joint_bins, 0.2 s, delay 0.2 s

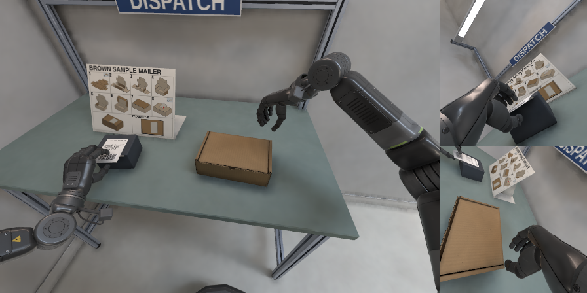R joints 77 45 -53 92 79 -79 0, 552 -197 154, 0 0 -100, 75 66 0, 26, tips 15 26 124, 21 67 125, 4 68 125, -13 68 122, -27 70 109. L joints 77 79 -113 122 -56 -60 131, 498 335 78, 87 -2 -50, -50 1 -87, 30, tips 15 -24 124, 21 -69 125, 4 -69 125, -12 -69 122, -28 -72 109. Torso joints 278. Base. Head -4 40. Camera 102 -5 493, 72 -5 -69, -7 -100 0

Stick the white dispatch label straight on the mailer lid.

128 128 128 128 128 128 128 70 128 128 128 128 128 128 128 128 128 128 128 128 128 128 128 128 128 128 128 128 128 128 62 128 124 128 128 132 128 128 132 128 128 133 128 128 133 128 128 128 128 128 128 128
